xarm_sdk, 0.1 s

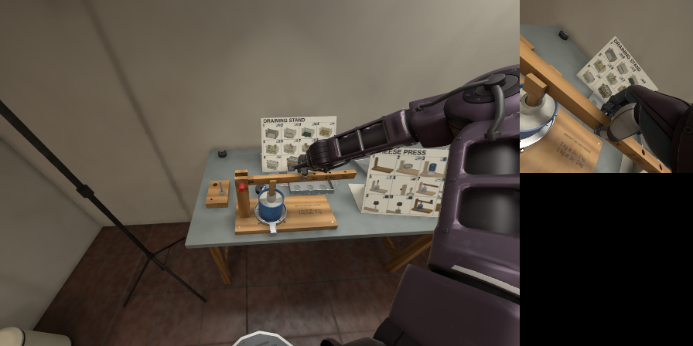R 538 -291 246, 4 -8 -100, 98 -21 6, 14, tips 13 25 105, 20 50 105, 5 52 106, -9 36 47, -18 35 43. Base. Head -15 42. Camera 132 -25 675, 72 -19 -67, -26 -97 0
arm.set_servo_cartesian([538.5, -291.1, 246.2, 176.7, 4.0, 77.5])
arm.set_gripper_position(144)
arm.move_thumb(13.3, 24.7, 104.9)
arm.move_index(20.1, 50.2, 105.5)
arm.move_middle(4.6, 51.6, 105.6)
arm.move_ring(-8.5, 35.7, 47.2)
arm.move_little(-18.3, 35.1, 42.9)
base.move(0.0, 0.0, 0.0)
head.move(-15.0, 42.0)

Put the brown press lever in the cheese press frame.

arm.set_servo_cartesian([539.2, -289.1, 246.5, 176.7, 4.0, 77.5])
arm.set_gripper_position(0)
arm.move_thumb(15.2, 35.9, 101.9)
arm.move_index(19.2, 43.0, 103.4)
arm.move_middle(4.5, 48.6, 104.5)
arm.move_ring(-8.9, 35.3, 46.9)
arm.move_little(-18.0, 35.1, 42.8)
